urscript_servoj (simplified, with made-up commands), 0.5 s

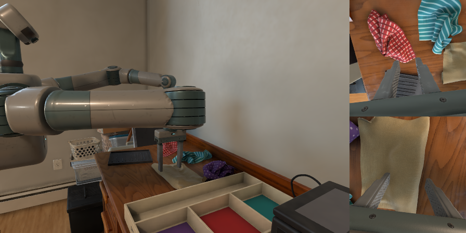R joints 94 37 -100 108 -89 82 -16, 578 -168 50, 0 0 -100, -100 6 0, 79. L joints 105 16 -105 74 107 -84 55, 701 70 152, 0 0 -100, 0 -100 0, 36. Torso joints 581. Base. Camera 158 -876 423, 52 84 -18, 85 -52 2
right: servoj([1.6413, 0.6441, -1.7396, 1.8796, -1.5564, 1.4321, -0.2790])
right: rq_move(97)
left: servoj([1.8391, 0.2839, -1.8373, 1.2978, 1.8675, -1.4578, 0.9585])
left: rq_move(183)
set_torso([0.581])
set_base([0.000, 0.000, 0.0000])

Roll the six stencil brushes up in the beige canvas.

right: servoj([1.6343, 0.6456, -1.7422, 1.8879, -1.5651, 1.4269, -0.2713])
right: rq_move(126)
